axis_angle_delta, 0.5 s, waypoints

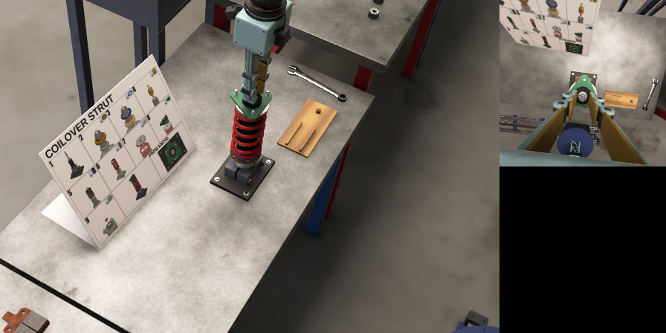R 920 23 326, 0 0 -100, 0 -100 0, 31. Camera 431 1146 1520, 25 -59 -77, -87 -48 9

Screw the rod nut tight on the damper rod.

position: 0.0 -0.1 0.0; rotation: 0.00 0.00 1.00 47.6
